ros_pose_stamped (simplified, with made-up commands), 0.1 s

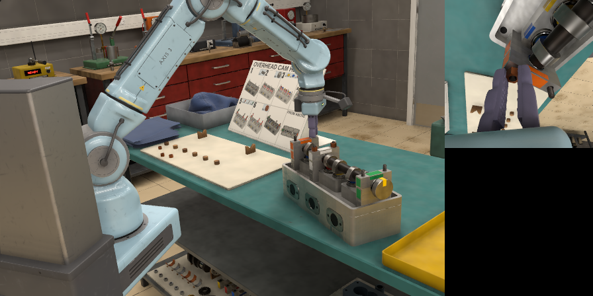R 475 -371 165, 1 0 -100, -100 2 -1, 12. Base. Camera -688 -627 535, 87 39 -32, 38 -92 -9
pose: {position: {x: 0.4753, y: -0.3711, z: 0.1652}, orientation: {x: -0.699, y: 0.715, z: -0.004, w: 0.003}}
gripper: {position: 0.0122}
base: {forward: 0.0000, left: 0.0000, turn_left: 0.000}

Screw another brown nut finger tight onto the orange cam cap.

pose: {position: {x: 0.4749, y: -0.3698, z: 0.1662}, orientation: {x: -0.610, y: 0.793, z: -0.004, w: 0.003}}
gripper: {position: 0.0003}
base: {forward: 0.0001, left: 0.0002, turn_left: 0.000}
